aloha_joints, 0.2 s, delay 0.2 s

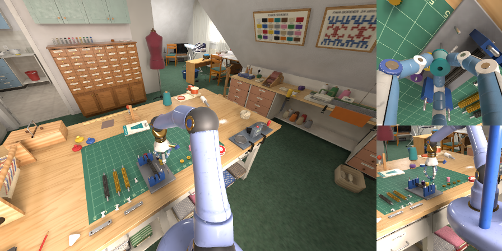R joints 30 38 33 94 -25 55 -91, 552 -55 107, 0 0 -100, -22 98 0, 22, tips 0 -18 146, 17 10 146, -17 9 146. Torso joints 590. Camera 14 106 749, 68 -42 -60, -52 -85 0
[0.524, 0.668, 0.584, 1.641, -0.432, 0.965, -1.582, 0.16, 0.000, -0.018, 0.146, 0.017, 0.010, 0.146, -0.017, 0.009, 0.146, 0.590]

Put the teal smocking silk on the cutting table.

[0.576, 0.737, 0.565, 1.525, -0.442, 1.012, -1.682, 0.05, 0.000, -0.009, 0.142, 0.005, 0.002, 0.140, -0.004, 0.002, 0.140, 0.590]
